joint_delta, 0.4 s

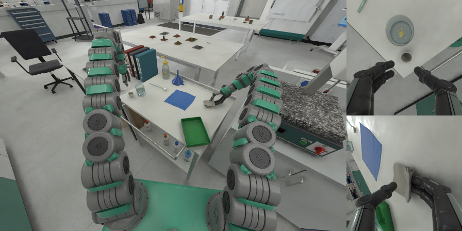R joints 5 24 9 6 31 35 62, 748 -221 31, -12 66 -74, 13 -73 -67, 29, tips 0 -24 146, 12 23 147, -12 22 147. L joints 20 21 -1 3 1 35 -4, 759 454 143, 3 1 -100, -97 -25 -3, 41, tips 0 29 145, 12 -28 147, -12 -29 147. Camera 28 9 639, 66 8 -75, 12 -99 0

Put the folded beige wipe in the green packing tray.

R512498491492474504515512t500494500i500506500m500506500 L500500500500500500500501t500499500i500500500m500500500
